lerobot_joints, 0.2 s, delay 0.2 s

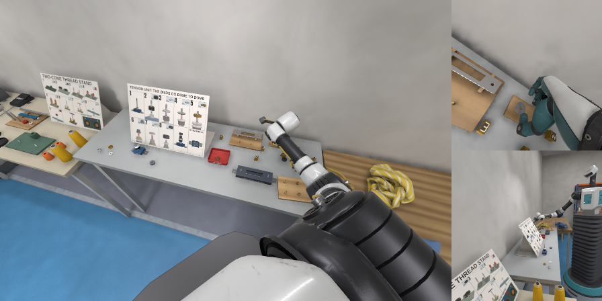R joints 10 42 75 16 -60 45, 446 -602 40, 0 1 -100, 67 -75 -1, 28, tips 16 17 107, 16 76 108, 7 44 74, -10 40 66, -21 39 60. Torso joints 440. Base. Head -32 50. Camera 57 -47 688, 54 -34 -77, -53 -85 0
{"j1.pos": 9.6, "j2.pos": 42.0, "j3.pos": 74.6, "j4.pos": 16.1, "j5.pos": -60.0, "j6.pos": 45.3, "grip.pos": 29, "thumb_x.pos": 15.9, "thumb_y.pos": 17.3, "thumb_z.pos": 106.7, "index_x.pos": 16.2, "index_y.pos": 76.1, "index_z.pos": 107.9, "middle_x.pos": 6.7, "middle_y.pos": 43.6, "middle_z.pos": 74.2, "ring_x.pos": -9.7, "ring_y.pos": 39.8, "ring_z.pos": 65.9, "little_x.pos": -21.0, "little_y.pos": 39.3, "little_z.pos": 59.5, "t1.pos": 439.6, "forward.pos": 0.0, "left.pos": 0.0, "turn_left.pos": 0.0, "pan.pos": -32.1, "tilt.pos": 50.0}

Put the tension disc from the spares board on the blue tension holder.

{"j1.pos": 9.5, "j2.pos": 41.9, "j3.pos": 74.3, "j4.pos": 15.7, "j5.pos": -59.6, "j6.pos": 45.5, "grip.pos": 29, "thumb_x.pos": 15.7, "thumb_y.pos": 17.1, "thumb_z.pos": 106.7, "index_x.pos": 16.3, "index_y.pos": 75.8, "index_z.pos": 107.9, "middle_x.pos": 6.7, "middle_y.pos": 43.6, "middle_z.pos": 74.3, "ring_x.pos": -9.7, "ring_y.pos": 39.9, "ring_z.pos": 65.4, "little_x.pos": -21.6, "little_y.pos": 39.3, "little_z.pos": 59.6, "t1.pos": 439.6, "forward.pos": 0.0, "left.pos": -0.1, "turn_left.pos": 0.0, "pan.pos": -32.1, "tilt.pos": 50.0}
